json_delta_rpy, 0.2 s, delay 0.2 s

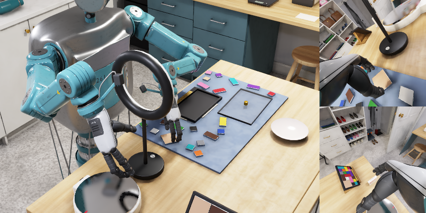R 631 -432 329, 25 61 -75, 50 -75 -44, 96, tips 15 -12 123, 21 106 124, 4 106 125. L 459 -19 44, 0 0 -100, -83 55 0, 62, tips 15 -10 125, 21 -86 125, 4 -90 125. Base. Camera 1172 -1025 1010, -50 66 -57, 80 60 -1

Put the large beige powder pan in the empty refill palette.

{"left": {"position": {"x": -0.3, "y": -0.4, "z": -3.6}, "grip": 0.71}}
